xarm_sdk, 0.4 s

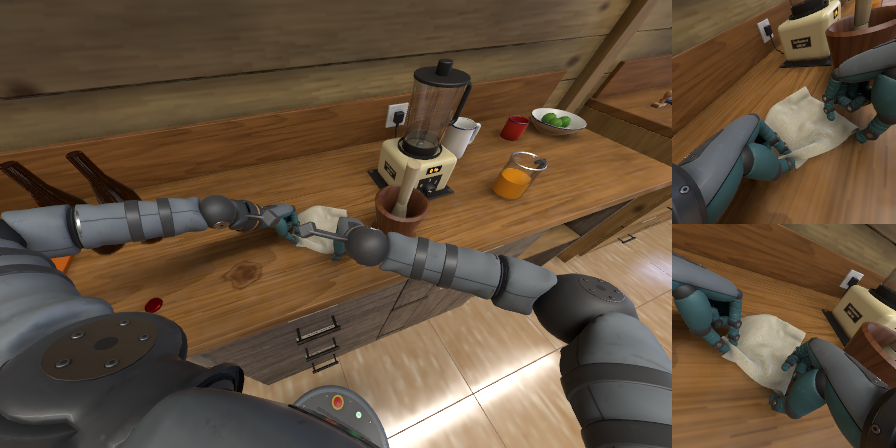R 418 174 17, -3 27 -96, 95 31 5, 25, tips 15 19 124, 15 74 125, 7 44 74, -10 40 66, -21 39 60. L 404 284 16, 6 -30 -95, -100 -5 -5, 0, tips 16 -38 125, 17 -53 126, 7 -45 63, -10 -42 56, -22 -42 51. Camera 123 35 489, 59 28 -76, 43 -90 0
right.set_servo_cartesian([418.4, 173.7, 16.6, 176.8, -15.7, 108.8])
right.set_gripper_position(221)
right.move_thumb(14.9, 19.0, 124.4)
right.move_index(14.9, 74.4, 125.2)
right.move_middle(6.5, 43.5, 74.5)
right.move_ring(-9.6, 39.7, 66.5)
right.move_little(-21.4, 38.9, 59.6)
left.set_servo_cartesian([404.2, 284.3, 15.9, -176.9, -17.9, -88.2])
left.set_gripper_position(0)
left.move_thumb(16.2, -37.6, 125.2)
left.move_index(17.5, -53.3, 126.2)
left.move_middle(6.7, -44.7, 62.8)
left.move_ring(-10.2, -42.5, 55.8)
left.move_little(-22.0, -41.7, 50.9)

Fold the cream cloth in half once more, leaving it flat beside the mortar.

right.set_servo_cartesian([418.3, 173.0, 13.3, 174.3, -16.0, 109.5])
right.set_gripper_position(152)
right.move_thumb(14.9, 24.0, 124.4)
right.move_index(14.9, 69.6, 125.2)
right.move_middle(6.4, 43.6, 74.9)
right.move_ring(-9.6, 39.7, 66.6)
right.move_little(-21.3, 38.9, 59.7)
left.set_servo_cartesian([403.7, 284.0, 13.8, -177.0, -17.9, -88.2])
left.set_gripper_position(5)
left.move_thumb(16.5, -52.2, 120.5)
left.move_index(19.2, -37.6, 120.2)
left.move_middle(6.2, -44.5, 62.9)
left.move_ring(-10.8, -42.8, 55.5)
left.move_little(-21.7, -41.7, 50.7)
